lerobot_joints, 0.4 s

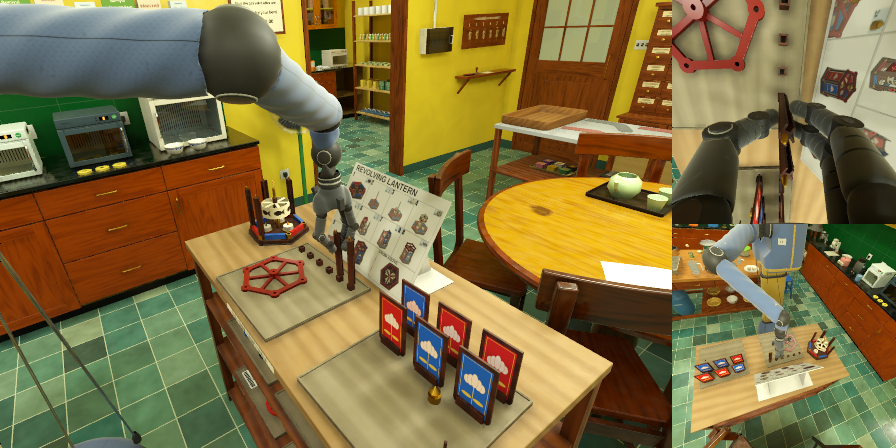R joints 87 38 -110 82 -67 -2 138, 865 -313 132, 6 -2 -100, 100 -6 6, 10, tips 0 -18 177, 15 16 179, -15 14 179. Torso joints 901. Base. Camera 307 -1088 679, 52 72 -45, 80 -60 -5
{"j1.pos": 87.5, "j2.pos": 38.1, "j3.pos": -110.2, "j4.pos": 82.3, "j5.pos": -66.6, "j6.pos": -2.5, "j7.pos": 137.9, "grip.pos": 7, "thumb_x.pos": 0.0, "thumb_y.pos": -17.6, "thumb_z.pos": 177.5, "index_x.pos": 15.2, "index_y.pos": 16.3, "index_z.pos": 179.2, "middle_x.pos": -15.2, "middle_y.pos": 13.9, "middle_z.pos": 178.8, "t1.pos": 900.6, "forward.pos": 0.0, "left.pos": 0.0, "turn_left.pos": 0.0}

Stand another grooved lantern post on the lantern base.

{"j1.pos": 88.7, "j2.pos": 38.7, "j3.pos": -109.4, "j4.pos": 83.4, "j5.pos": -68.2, "j6.pos": -2.1, "j7.pos": 138.3, "grip.pos": 0, "thumb_x.pos": 0.0, "thumb_y.pos": 3.6, "thumb_z.pos": 166.8, "index_x.pos": 15.2, "index_y.pos": -0.1, "index_z.pos": 171.3, "middle_x.pos": -15.2, "middle_y.pos": -2.8, "middle_z.pos": 171.1, "t1.pos": 900.5, "forward.pos": 0.0, "left.pos": 0.0, "turn_left.pos": 0.0}
